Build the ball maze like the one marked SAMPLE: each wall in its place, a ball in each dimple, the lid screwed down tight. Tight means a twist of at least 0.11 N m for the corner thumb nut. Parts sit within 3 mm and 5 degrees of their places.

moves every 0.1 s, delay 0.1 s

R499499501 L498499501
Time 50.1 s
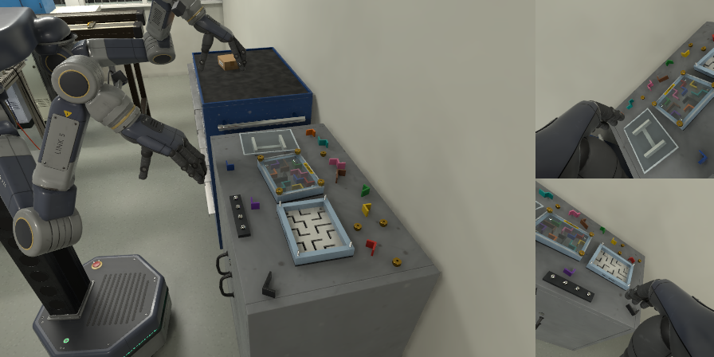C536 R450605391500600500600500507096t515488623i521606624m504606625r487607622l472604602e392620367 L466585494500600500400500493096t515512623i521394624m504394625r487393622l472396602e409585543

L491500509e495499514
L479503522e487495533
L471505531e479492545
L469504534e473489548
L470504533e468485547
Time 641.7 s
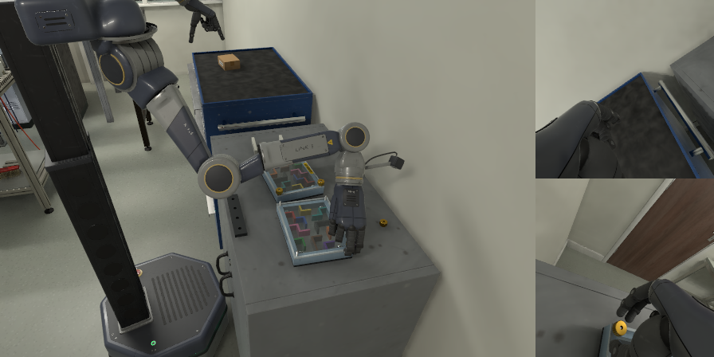C536 R547650385500600500491500400030t515524624i524569625m506570625r490541566l479539560e473614401 L444587576500600500406500467071t515512623i515396624m506456574r490459566l479461560e347559589

R499499499500499500500
R500499499500494500500
R500499499500486500500
R500500499500475500500e481508489
R499499499500467500500e473511486
R498499500500463500500e470512488
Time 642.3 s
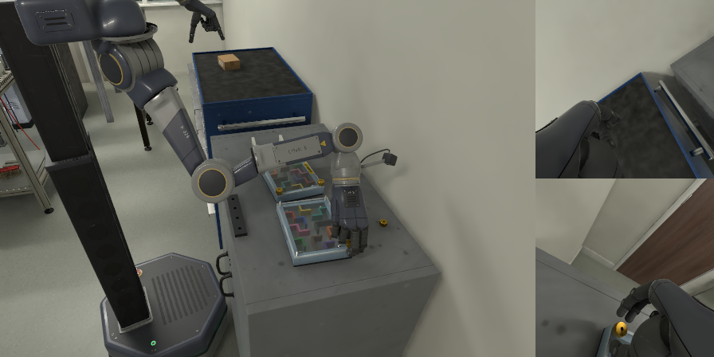C536 R547650385500600500519500402030t515524624i524569625m506570625r490540566l479539560e465618397 L445587576500600500406500467071t515512623i515396624m506456574r490459566l479461560e347559589

R499500500501462500500e470511490
R499500500501463500500e472509491
R499499500500463499500e475507491
R499499500500462499500e478504490
R499499499500462500500e482500489
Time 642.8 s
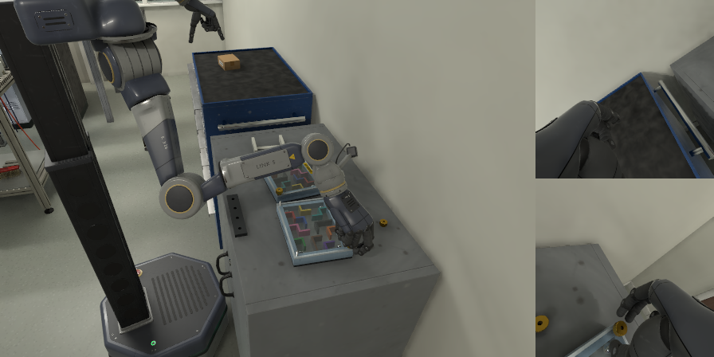C536 R547650385500600500579500438030t515524624i524569625m506570625r490540566l479539560e450622392 L444587576500600500406500467071t515512623i515396624m506456574r490459566l479461560e347559589

R499499499500463500500e487496487
R499500499500463500500
R499500499501463500500
R499500499501462500500
R499499499501462500500
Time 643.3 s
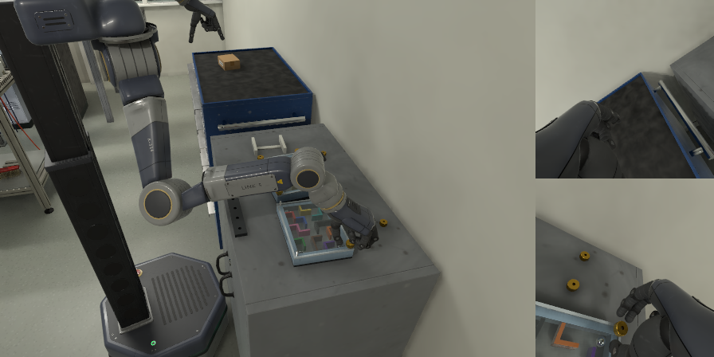C536 R547650385500600500600500498030t515524624i524569625m506570625r490540566l479539560e446619386 L444587576500600500406500467071t515512623i515396624m506456574r490459566l479461560e347559589

R499499499500462500500
R499499499500462500500
R499499499501463500500
R500499500501463500500
R500499501500464500500e530474494
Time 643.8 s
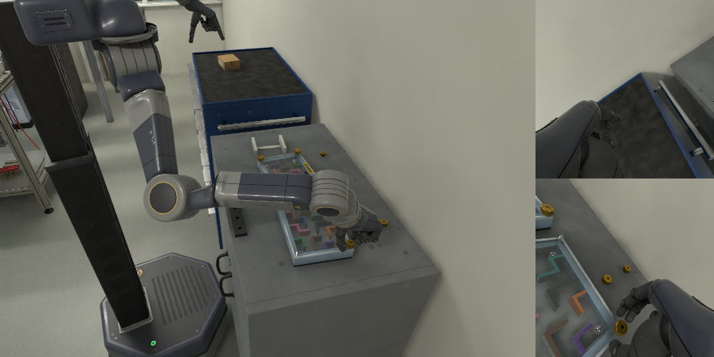C536 R547650385500600500572500569030t515524624i524569625m506570625r490540566l479539560e458607378 L444587576500600500406500467071t515512623i515396624m506456574r490459566l479461560e347559589

R499498501500473499500e524479497
R499498500500484499500
R498499500500492500500
hold
hold
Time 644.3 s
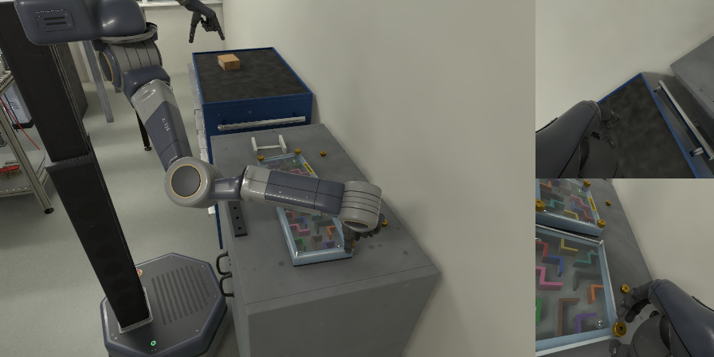C536 R547649385500600500543500590030t515524624i524569625m506570625r490540566l479539560e465601377 L445587576500600500406500467071t515512623i515396624m506456574r490459566l479461560e347558589

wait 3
Ri500498500m500498500
Rt500503500i500496500m500496500
Ri500496500m500496500
Ri500496500m500496500
Rt500502500i500496500m500496500
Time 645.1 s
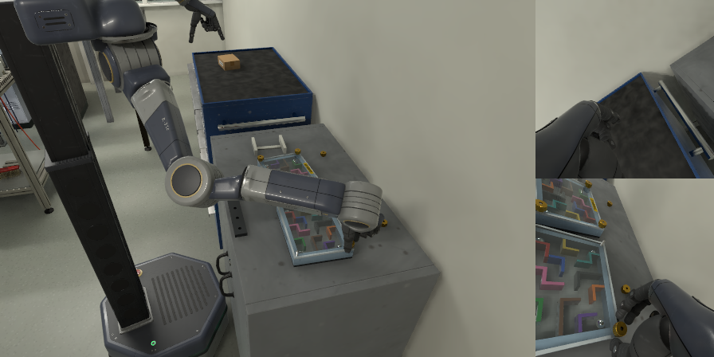C536 R547650385500600500543500590023t515526624i524565625m506565625r490540566l479539560e465601377 L444587576500600500406500467071t515512623i515396624m506456574r490459566l479461560e347559589

Rt500502501i500496500m500496500
Rt500503500i500496500m500496500
Rt500503500i500496500m500496500
Rt500504500i500495500m500495500
Ri499500500m500501500
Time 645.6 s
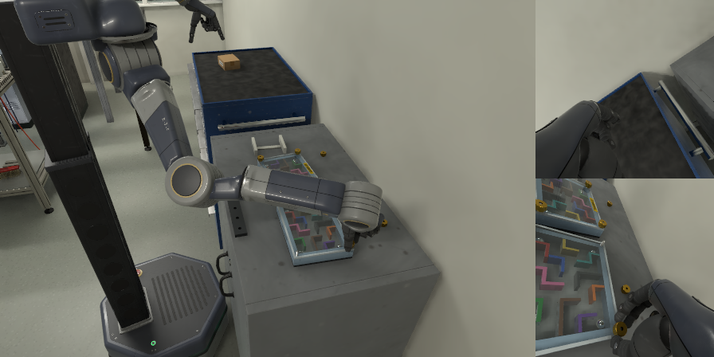C536 R547649385500600500543500590015t515530624i524559626m506560625r490540566l479539560e465601377 L444587576500600500406500467071t515512623i515396624m506456574r490459566l479461560e347558589

Ri499498499m500498499
Rt501514495i498492497m499493496r500500498l500500498
Rt502526490i498486495m499486494r500500497
Rt503531486i497483493m499484492l501500497
Rr500500497
Ri497483493m499485493r500500497l501500498
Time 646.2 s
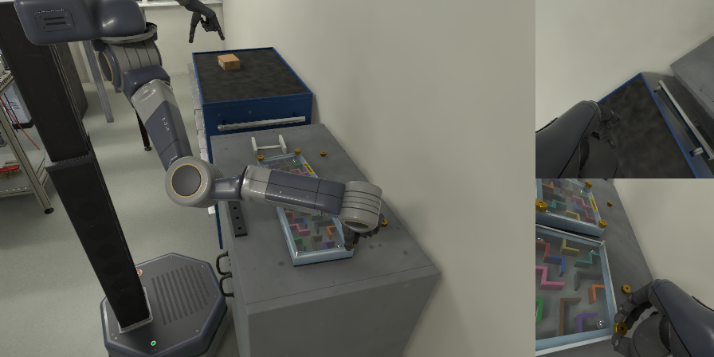C536 R547650385500600500543500590010t515533624i523558625m506558625r490540563l479539557e465601377 L444587576500600500406500467071t515512623i515396624m506456574r490459566l479461560e347559589

Rr500500497l500500498
Rr500500497l500500498
hold
Ri496482492m502488494r500501497l500501498
hold
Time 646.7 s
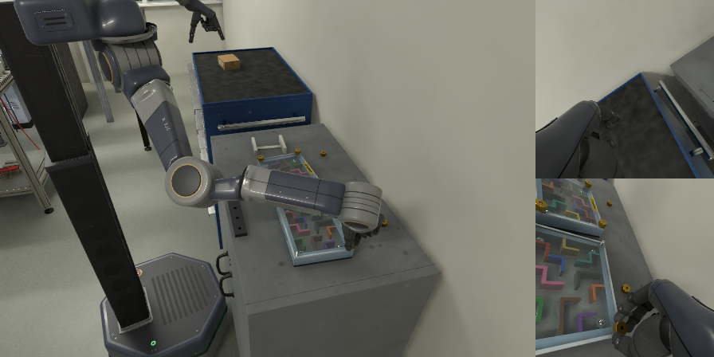C536 R547650385500600500543500590008t515534623i524559625m503555624r491540559l479539554e465601377 L445587576500600500406500467071t515512623i515396624m506456574r490459566l479461560e347558589

hold
Rr499501499l500501498
hold
hold
R498500500500504500500t502530487m500488494r500501499
R498500500500508500500
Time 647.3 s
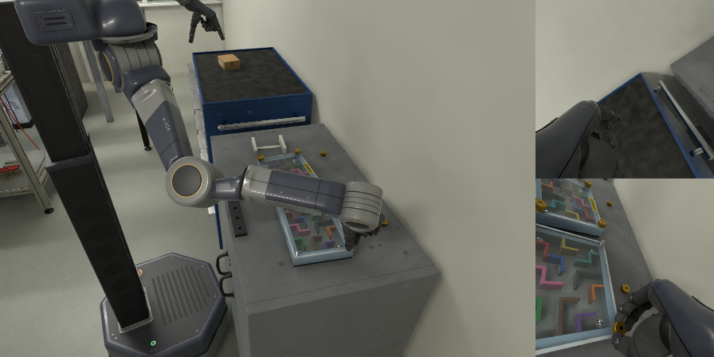C536 R547650385500600500544500590009t516533624i523559625m506556624r490541557l478541551e465601377 L445587576500600500406500467071t515512623i515396624m506456574r490459566l479461560e347559589

R498499500500513500500
R498499501500517500500
R497500500500518500500
R497499500500518500500
R498499500500519500500e485510500
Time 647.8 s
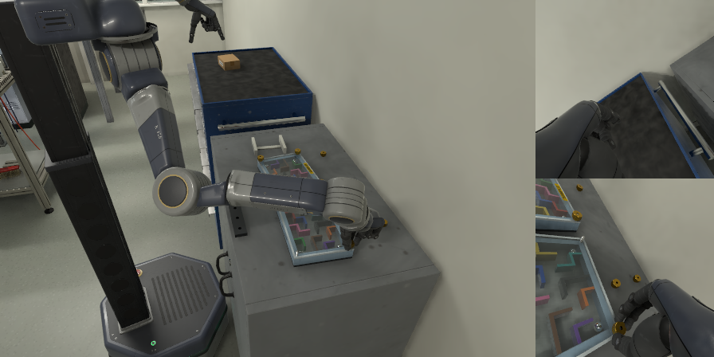C536 R547650385500600500569500572010t515533624i523559625m507557625r490542556l478541551e457608377 L445587576500600500406500467071t515512623i515396624m506456574r490459566l479461560e347558589

R498500500500519500500
R498500500500518500500
R498500501500518500500
R498500501500519500500
R498500501500519501500
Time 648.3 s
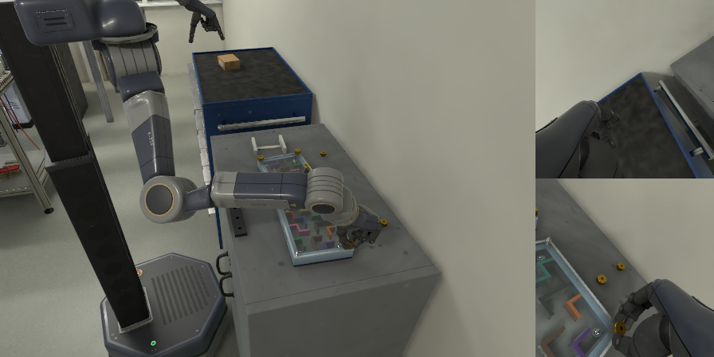C536 R547650385501600500588499547010t515533624i523559625m507557625r490542556l478541551e451612379 L444587576500600500406500467071t515512623i515396624m506456574r490459566l479461560e347559589

R498499500500518500500
R498499500500518500500
R499499500500518500500e495506505
R499499500500518500500e496505505
R499499500499519500500t502527488i498483493m499489494r500501499l500501500e498506507
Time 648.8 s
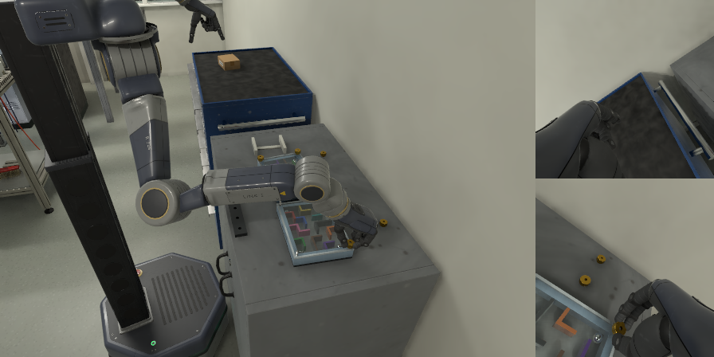C536 R547650385500600500599500511010t515533624i523559625m507557625r490542556l478541551e446617383 L444587576500600500406500467071t515512623i515396624m506456574r490459566l479461560e347559589

R499499501499519500500t501521492i499486495m499492496e499506508
R499499501500518500500
R499499500500518500500t503524490m499490495
R500499500500518500500t505527489i496485494m499488494
R500500500500518500500t505520493i496488496m500491496
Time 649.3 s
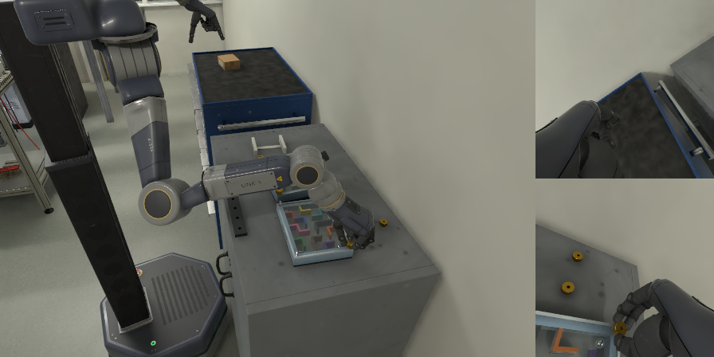C536 R547650385500600500597500475009t512533623i525557625m506557625r490543555l478542551e446620387 L444587576500600500406500467071t515512623i515396624m506456574r490459566l479461560e347558589

R500500500500518500500t506524491i496487495m500489495
R500500499500518500500t507527489i496485494m500488494
R500500499500518500500t507530486i496483492m499487493
R499500500500518500500e509499503
R499500500500518501500t506531486i495484493
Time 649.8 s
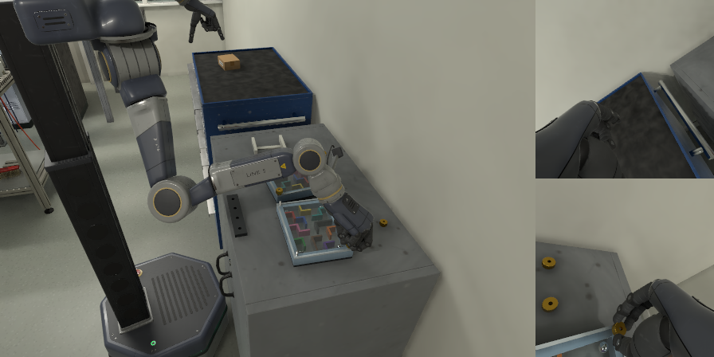C536 R547650385501600500585500447009t513533624i525557625m506557624r490543555l478542551e449622391 L444587576500600500406500467071t515512623i515396624m506456574r490459566l479461560e347558589

R500500499500518501500
R500499499500519500500
R500499499500519500500
R500500499500518500500t507530486i497482492m500488494
R500499499500518500500
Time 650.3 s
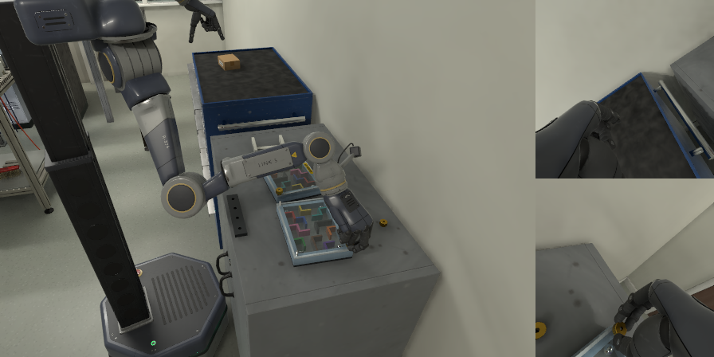C536 R547650385500600500561500421009t513533624i523558625m505556624r490543555l478542551e455621393 L444587576500600500406500467071t515512623i515396624m506456574r490459566l479461560e347559589

R500499499500518500500
R500500499500518501500
R501499499500518501500e517492502
R501499499500518500500e517491502
R501499499500518500500
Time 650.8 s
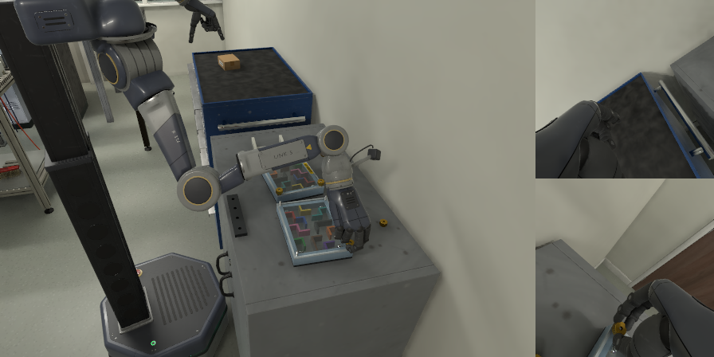C536 R547650385500600500531500405009t514533623i524558625m506557624r490543555l478542551e463618396 L444587576500600500406500467071t515512623i515396624m506456574r490459566l479461560e347559589

R500499499500518500500
R500499499500518500500
R500499499500518500500t508531486
R499499499500514500500
R499499498501510500500
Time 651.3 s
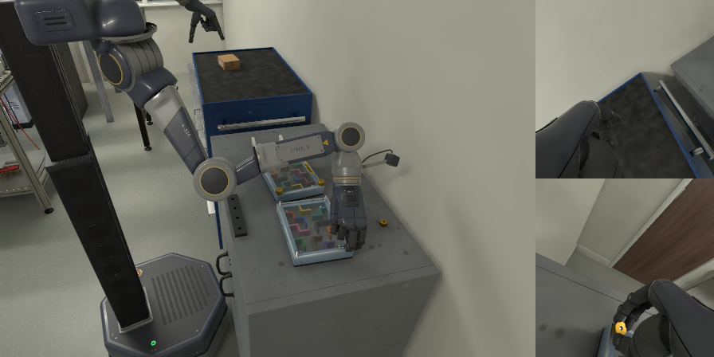C536 R547650385500600499497499400009t515533623i525558625m506556624r490543555l478542551e471615399 L444587576500600500406500467071t515512623i515396624m506456574r490459566l479461560e347559589

R500499498501506500500
hold
hold
Ri496481492m499489495
hold
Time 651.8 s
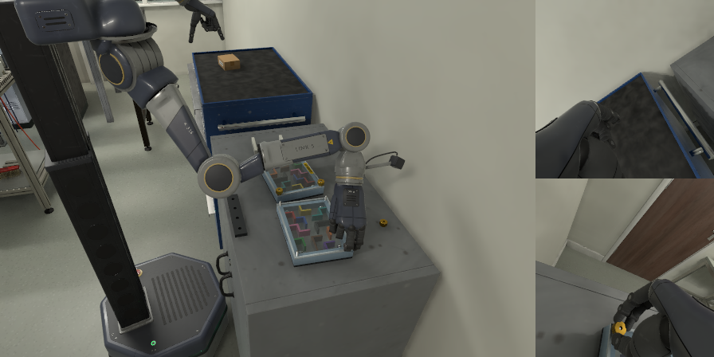C536 R547650385500600500490500401009t516533624i526558625m506556624r490543555l478542551e473614401 L444587576500600500406500467071t515512623i515396624m506456574r490459566l479461560e347559589

hold
hold
R500499498
hold
hold
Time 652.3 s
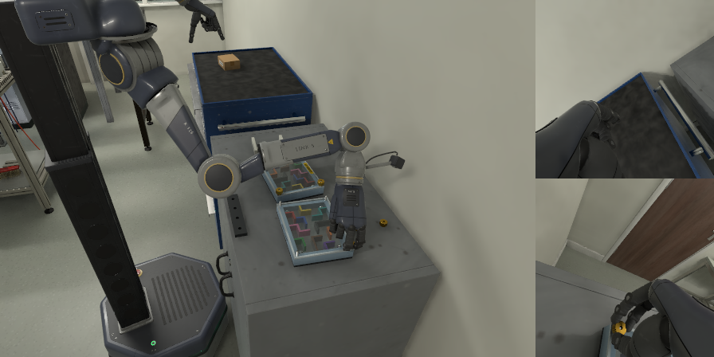C536 R547650385500600500490500401006t516533623i528555625m505555624r490543555l478542551e473614401 L444587576500600500406500467071t515512623i515396624m506456574r490459566l479461560e347559589

hold
Ri492483492m501490495
hold
hold
Ri490484492
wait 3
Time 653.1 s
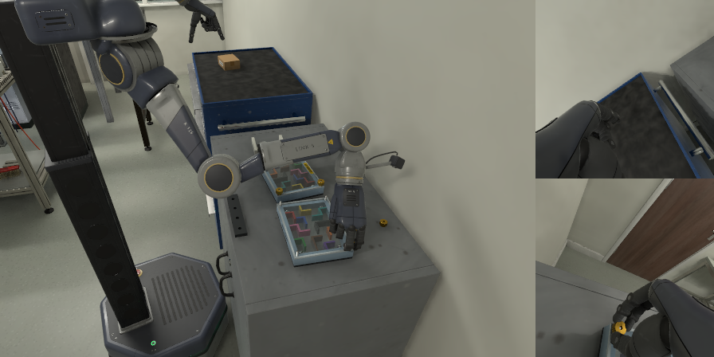C536 R547650385500600500490500401009t518533624i523559626m506555625r490543555l478542551e473614401 L444587576500600500406500467071t515512623i515396624m506456574r490459566l479461560e347559589

Rt502531486m500493496
hold
Rt498531486i500478491m500495497
hold
hold
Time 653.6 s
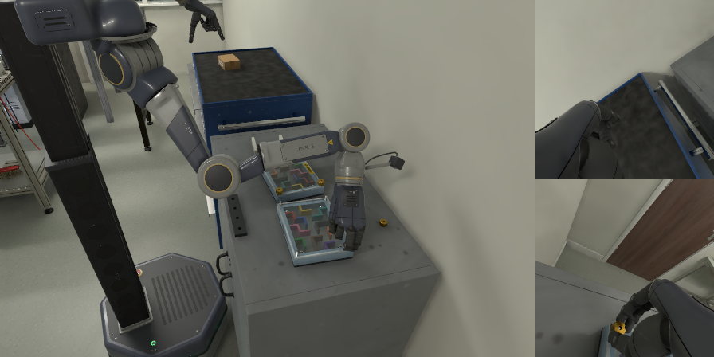C536 R546650385500600500490500401009t521533624i521560626m506553624r490543555l478542551e473614400 L444587576500600500406500467071t515512623i515396624m506456574r490459566l479461560e347559589

hold
Rt502530486i495479490m500491496
hold
hold
Rm499489494
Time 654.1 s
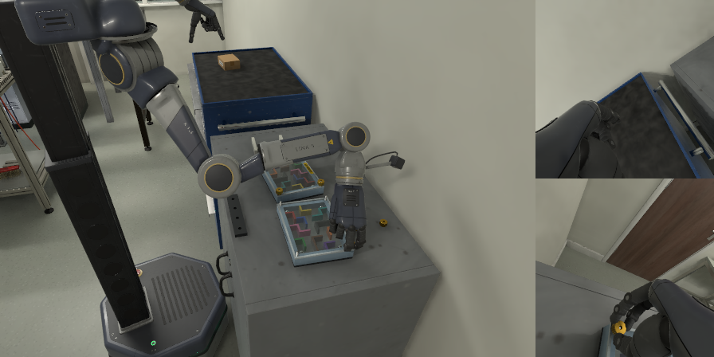C536 R547650385500600500490500401006t513534623i530554624m506557625r490543555l478542551e473614401 L444587576500600500406500467071t515512623i515396624m506456574r490459566l479461560e347559589

hold
Rt508530486i490483491
hold
Rm500487493
hold
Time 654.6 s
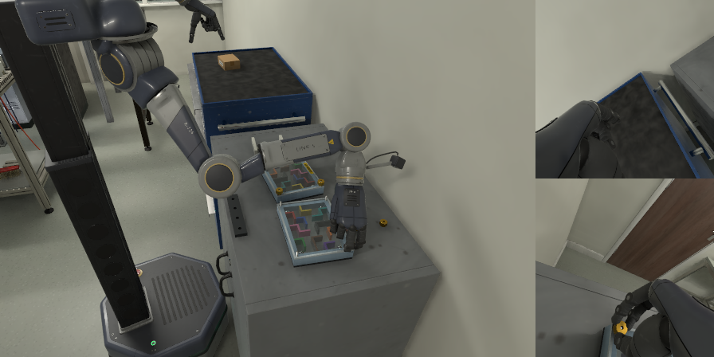C536 R547650385500600500490500401007t514534623i527555624m505557625r490543555l478542551e473614401 L445587576500600500406500467071t515512623i515396624m506456574r490459566l479461560e347559589

hold
hold
hold
Rt508530486i493481490m501487494
hold
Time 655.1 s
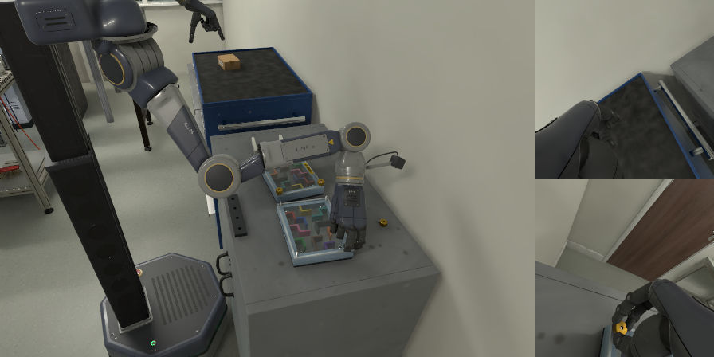C536 R547650385500600500490500401008t515534623i526556625m505557625r490543555l478542551e473614400 L444587576500600500406500467071t515512623i515396624m506456574r490459566l479461560e347559589

hold
Ri496478490m499490495
Rt504531486i496478490m499492496
hold
Rt500531486m500494497
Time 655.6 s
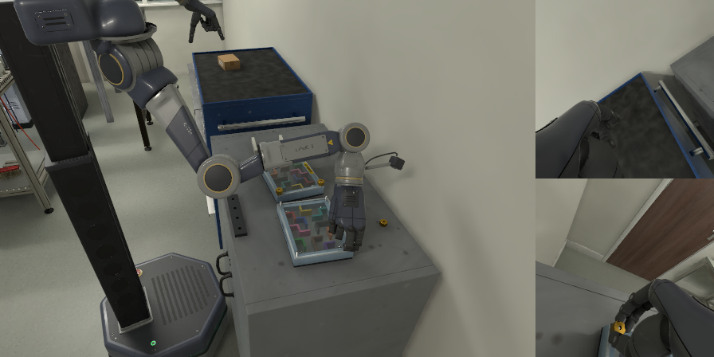C536 R546650385500600500490500401007t519533624i529557625m506554624r490543555l478542551e473614400 L444587576500600500406500467071t515512623i515396624m506456574r490459566l479461560e347559589

Ri490477488
Rm500491495
hold
Rt502529487i494485494m499486492
hold
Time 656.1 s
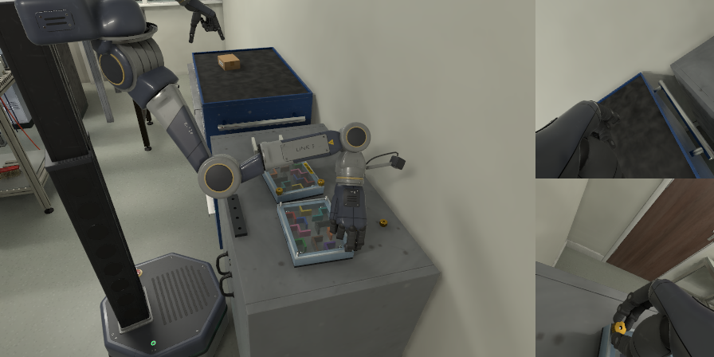C536 R547650385500600500490500401009t517533624i525558625m507556625r490543555l478542551e473614400 L444587576500600500406500467071t515512623i515396624m506456574r490459566l479461560e347559589

Ri496483493m499488493
hold
hold
hold
hold
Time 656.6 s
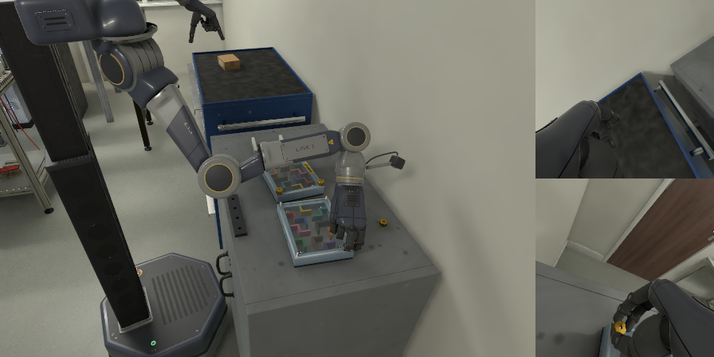C536 R547650385500600500490500400008t516534623i524559626m505555624r490543555l478542551e473614400 L444587576500600500406500467071t515512623i515396624m506456574r490459566l479461560e347559589

hold
hold
hold
hold
hold
hold
Ri495482492m500490494
hold
hold
hold
hold
hold
hold
Rt501529487m501490495
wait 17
Rt501529487m500491496
hold
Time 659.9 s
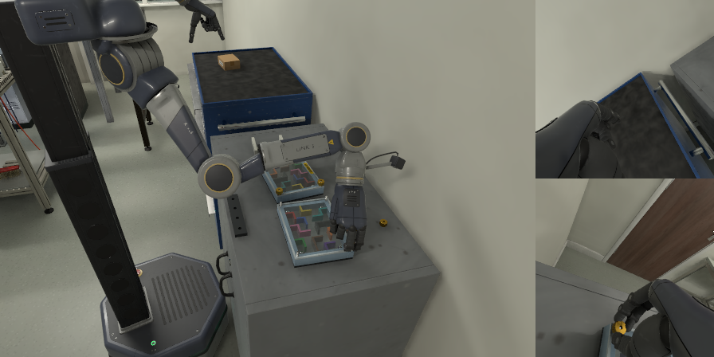C536 R547650385500600500490500400009t516534623i524559626m505556624r490543555l478542551e473614400 L444587576500600500406500467071t515512623i515396624m506456574r490459566l479461560e347559589

hold
hold
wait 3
R499499499500501500500
R499500499500503500500
R499500499500505500500
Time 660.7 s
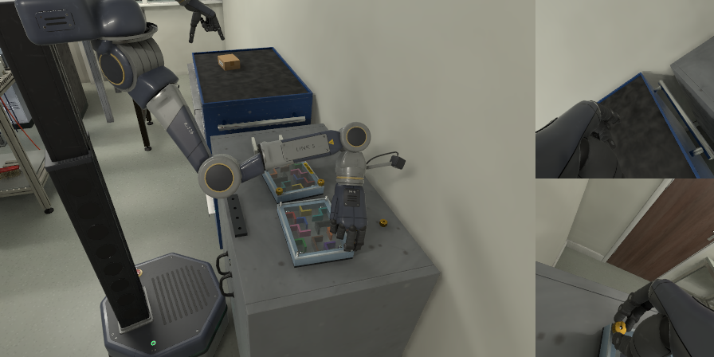C536 R547650385500600500489500401009t515534623i524559626m505556625r490543555l478542551e473613401 L444587576500600500406500467071t515512623i515396624m506456574r490459566l479461560e347559589

R499499499500506500500
R498500499500505500500
R498500499501504500500
hold
hold
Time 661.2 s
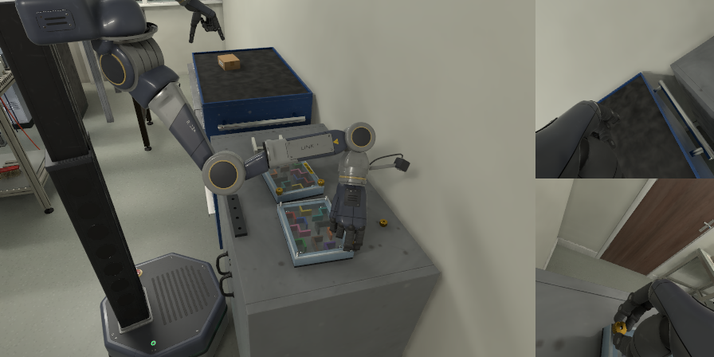C536 R547650385500600500480500402009t514534623i524559625m505556625r490543555l478542551e475612402 L445587576500600500406500467071t515512623i515396624m506456574r490459566l479461560e347559589

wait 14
Rt504529487
hold
hold
hold
hold
hold
hold
hold
hold
hold
hold
hold
Rt505529487
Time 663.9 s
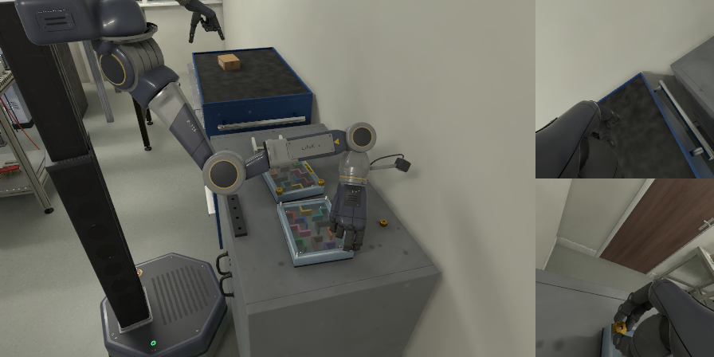C536 R547650385500600500480500402009t514534623i524559625m505556625r490543555l478542551e475612402 L444587576500600500406500467071t515512623i515396624m506456574r490459566l479461560e347559589

hold
hold
hold
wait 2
R498500499500503500500
R498500499500505500500
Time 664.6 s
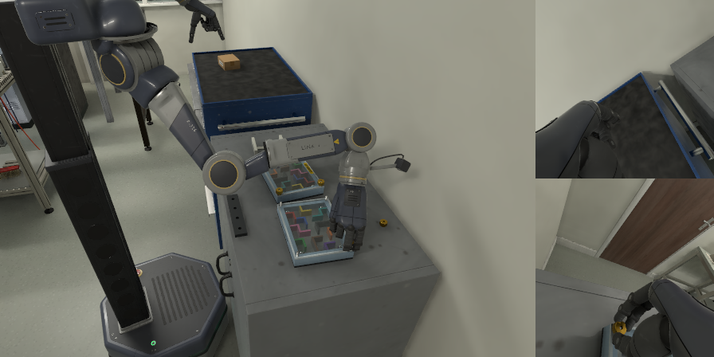C536 R547650385500600500480500402009t515534623i524559626m505556625r490543555l478542551e476612402 L444587576500600500406500467071t515512623i515396624m506456574r490459566l479461560e347559589

R498499500500506500500
R498499500500506500500
hold
hold
hold
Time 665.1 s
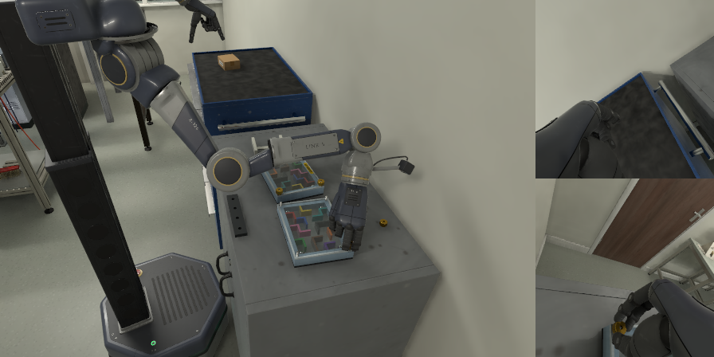C536 R547650385500600500472500404009t515534623i524559626m505556625r490543555l478542551e477611403 L445587576500600500406500467071t515512623i515396624m506456574r490459566l479461560e347559589

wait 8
R498500499500502500500
R498500500500505500500
R498499500501506500500
R498499500501506500500
hold
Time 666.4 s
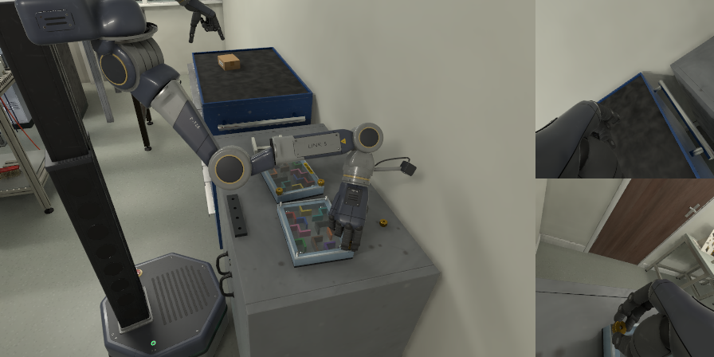C536 R547650385500600500466500406009t515534623i524559626m505556625r490543555l478542551e479610404 L444587576500600500406500467071t515512623i515396624m506456574r490459566l479461560e347559589

hold
hold
hold
hold
hold
hold
hold
hold
hold
hold
hold
hold
hold
hold
hold
hold
hold
hold
hold
hold
hold
hold
hold
Rt503528488m500491496
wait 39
Rt502528488
hold
hold
hold
hold
hold
hold
Rt501517494i498489496m501495498
Rt500503499i500498499m500499499
Rt500499500i500501500m500501500
Rt500498500i499502500m499502500
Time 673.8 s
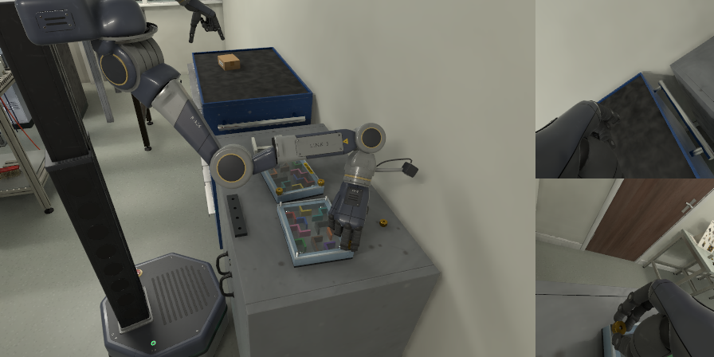C536 R547649385500600500463500407011t515532624i525560626m505557625r490543555l478542551e479609404 L444587576500600500406500467071t515512623i515396624m506456574r490459566l479461560e347559589

Rt500497500i499503500m500504500
Rt500495500i500506500m500509500r500499502l500499501
Rt500492500i500509499m501511500
Rt500495500i500506499m501508500r500499505l500499504
Ri500502500m501504500r500499504l501498506
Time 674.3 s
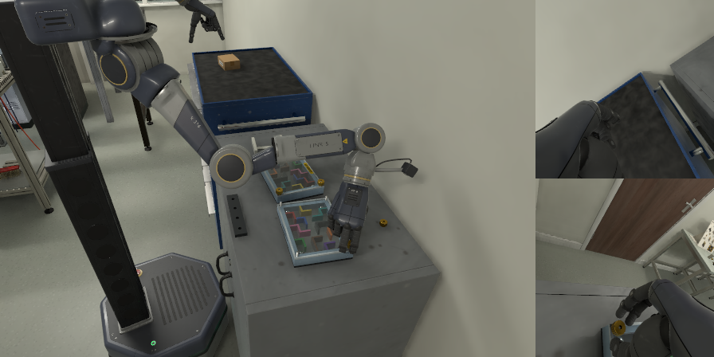C536 R547649385500600500463500407029t515524624i524570625m505568625r490542558l478541552e479609404 L444587576500600500406500467071t515512623i515396624m506456574r490459566l479461560e347559589

Rm501501500r500499507
Rl500500503
Rt500500501r500499504l500500502
hold
Rl501499502
R499500499
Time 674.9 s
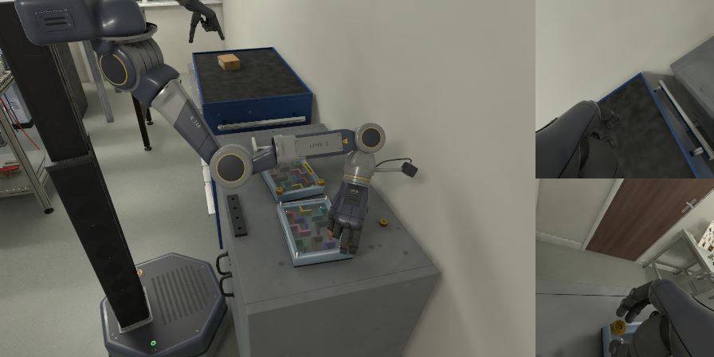C536 R547649385500600500463500407030t515524625i524569626m506569625r490540566l479539559e479609404 L444587576500600500406500467071t515512623i515396624m506456574r490459566l479461560e347559589

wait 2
R499499499500494500500
R500498499500486500500
R500499499500471500500e479512485
R499499499500458500500
R499500500500455500500
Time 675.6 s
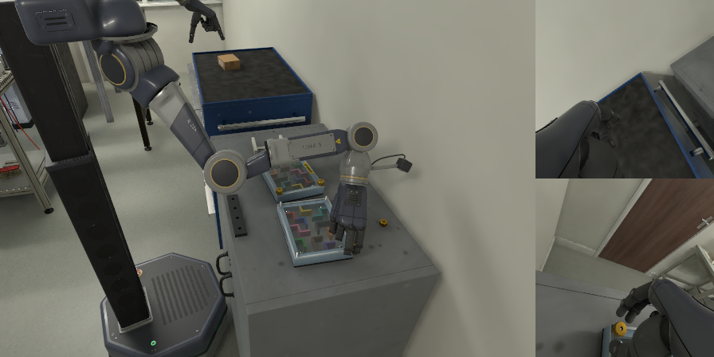C536 R547649385500600500495500400030t515524625i524569626m506569625r490540566l479539560e470615398 L445587576500600500406500467071t515512623i515396624m506456574r490459566l479461560e347559589

R499499500500456500500
R499499500500457500500e466512486
R500500500500458500500e468509486
R499500499500458500500e471506488
R499500499501457500500e475503489
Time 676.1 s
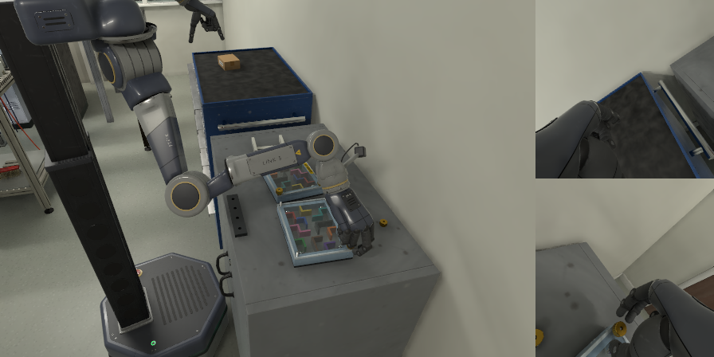C536 R547650385499600500571500429030t515524625i524569626m506569625r490540566l479539560e452621391 L444587576500600500406500467071t515512623i515396624m506456574r490459566l479461560e347559589

R499499499501457499500e481499487
R499499500501458499500e487494484
R499500499500458500500
R499500498500457500500
R499500498501457500500
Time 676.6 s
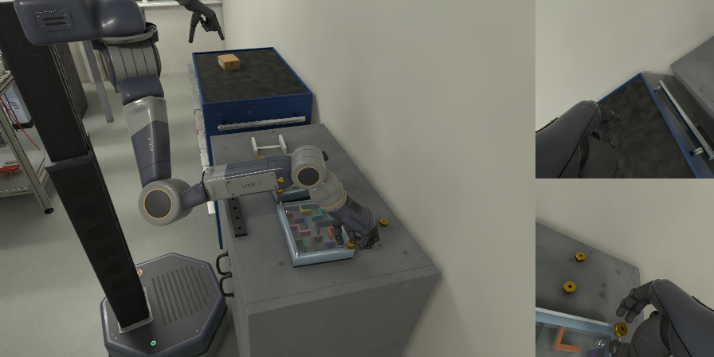C536 R547649385500600499600500494030t515524625i524569626m506569625r490540566l479539560e446619385 L444587576500600500406500467071t515512623i515396624m506456574r490459566l479461560e347559589

R499499499501458500500
R499499499501458500500
R499499500501457500500
R500499500500457500500
R499499500500459500500
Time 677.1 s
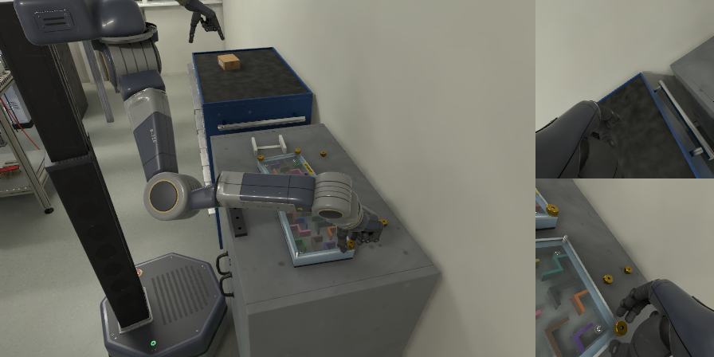C536 R547650385500600500573500568030t515524625i524569626m506569625r490540566l479539560e455608377 L444587576500600500406500467071t515512623i515396624m506456574r490459566l479461560e347559589

R499498500500466500500
R499498500500476500500
R498499500500487500500
R498499500
hold
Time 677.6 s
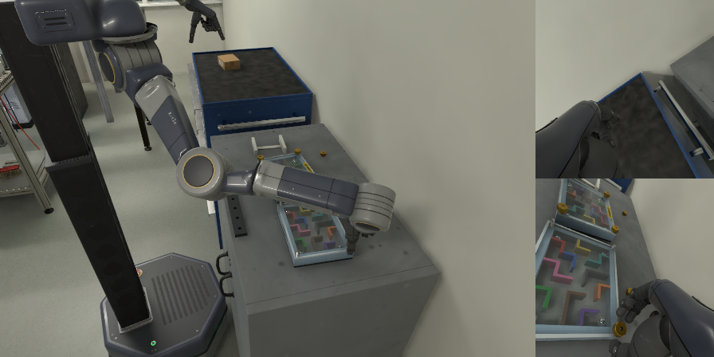C536 R547650385500600500527500596030t515524625i524569626m506569625r490540566l479539560e471596378 L445587576500600500406500467071t515512623i515396624m506456574r490459566l479461560e347559589

hold
hold
hold
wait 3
Rt500506500i500494500m500495500
hold
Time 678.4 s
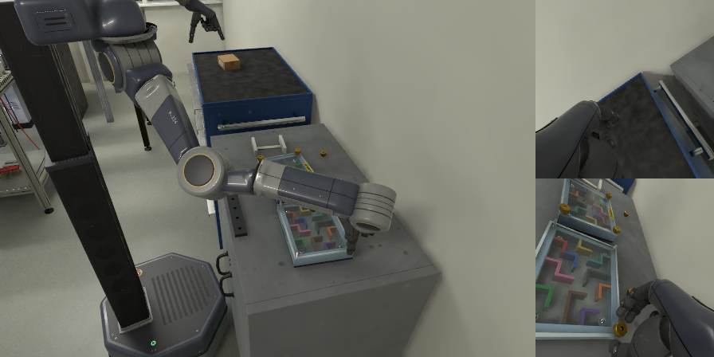C536 R547649385500600500527500596028t515525625i524568626m506568625r490540566l479539560e471596378 L444587576500600500406500467071t515512623i515396624m506456574r490459566l479461560e347559589

Rt500506500i499494500m500495500
Rt500505500i499494500m500495500
Rt500505500i500494500m500495500
Rt500501500i500494500m500495500
Rt500502499i500498499m501500500
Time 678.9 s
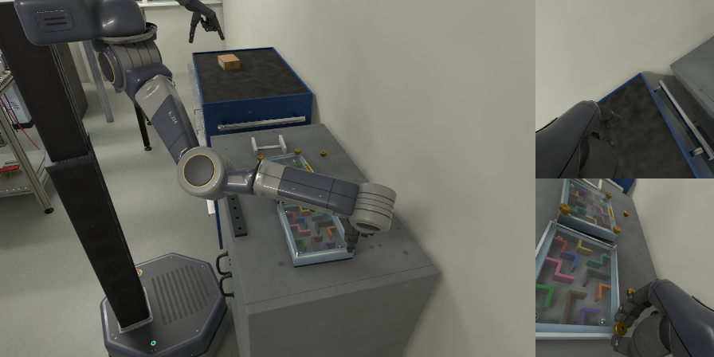C536 R547649385500600500527500596014t515531625i524559626m506560626r490540566l479539560e471596378 L444587576500600500406500467071t515512623i515396624m506456574r490459566l479461560e347559589

Rt501508498i499496499m500498499l500500499
Rt501514496i499494498m500496498r500500497l500500497
Rt501517495i499492497m499494497
Rm500494497r500500497l501500497
Ri498491497m500493497r500500497l501501497
Rr500500497
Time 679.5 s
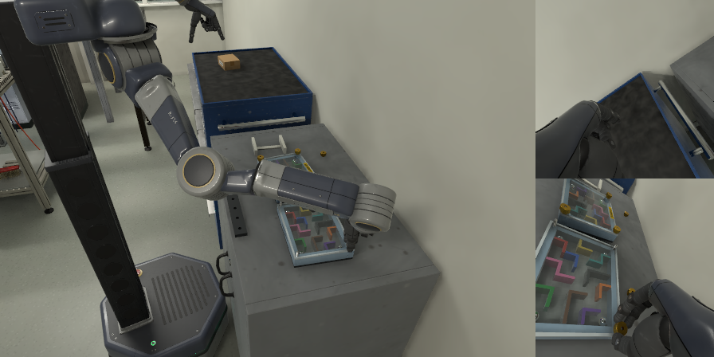C536 R547650385500600500527500596011t515533625i525559625m506560625r491540562l479539556e471596378 L444587576500600500406500467071t515512623i515396624m506456574r490459566l479461560e347559589

Rt502516495r500500497l500500498
Ri498492497r500500497l500500498
hold
hold
R499499500500505499500r499501499l500501499e494502496
